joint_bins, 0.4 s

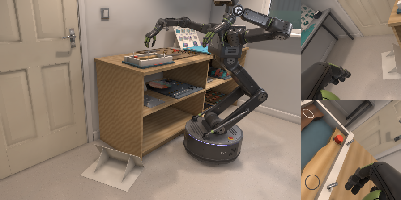R joints 106 55 -103 95 82 -55 10, 575 -269 942, 10 -16 -98, 87 50 1, 38, tips 15 21 124, 24 73 125, 6 74 125, -10 40 66, -21 39 59. L joints 67 121 -38 125 110 -72 14, 283 432 1057, 0 0 -100, -100 0 0, 96, tips 15 12 123, 21 -106 124, 4 -106 125, -13 -107 122, -28 -104 102. Torso joints 323. Base. Camera 840 1793 1254, -13 -92 -37, -99 12 3

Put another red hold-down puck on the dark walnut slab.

129 185 134 158 139 119 105 100 128 128 128 128 128 128 128 128 128 128 128 128 128 128 128 128 128 128 128 128 128 128 255 128 128 128 128 128 128 128 128 128 128 128 128 128 128 128 128 128 128 128
